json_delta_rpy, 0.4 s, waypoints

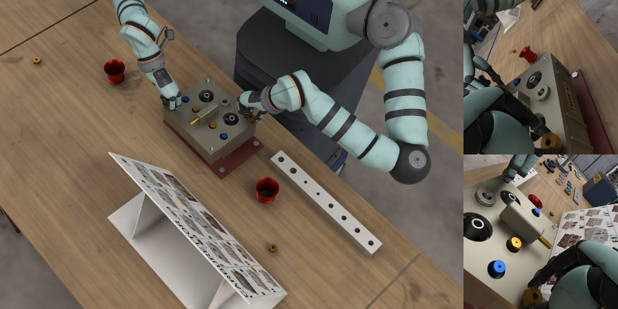R 459 -98 922, 0 0 -100, 25 97 0, 6, tips 7 26 105, 17 50 105, 5 38 58. L 354 68 925, 0 0 -100, -29 96 0, 8, tips 13 -23 104, 13 -50 106, 5 -38 52. Base. Camera 1057 512 2143, -42 -29 -86, -65 76 6

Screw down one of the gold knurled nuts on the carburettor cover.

{"right": {"position": {"x": 0.0, "y": -0.2, "z": 0.1}, "grip": 0.12, "thumb": {"thumb_x": 6.4, "thumb_y": -4.0, "thumb_z": 0.4}, "index": {"index_x": -5.0, "index_y": 5.1, "index_z": 0.3}, "middle": {"middle_x": 0.0, "middle_y": -0.1, "middle_z": 0.0}}, "left": {"position": {"x": 0.2, "y": -0.6, "z": -0.1}, "grip": 0.00, "thumb": {"thumb_x": 1.5, "thumb_y": -11.0, "thumb_z": -3.0}, "index": {"index_x": 1.2, "index_y": 8.9, "index_z": -3.2}, "middle": {"middle_x": 0.0, "middle_y": -0.1, "middle_z": 0.0}}, "base": {"forward": 0.1, "left": 0.0, "turn_left": 0.0}}
